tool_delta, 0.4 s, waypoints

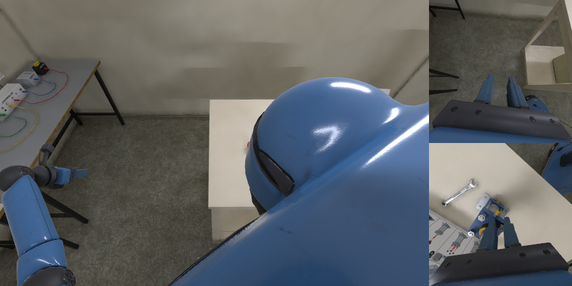R 514 708 493, 0 100 0, -70 0 -71, 18. L -521 669 381, 9 82 56, 99 0 -16, 30. Base. Head -48 52. Camera 876, 0 79 62, 100 0 0

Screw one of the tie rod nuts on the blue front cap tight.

R498499500500500500482 L499500500 B500500500 E500500
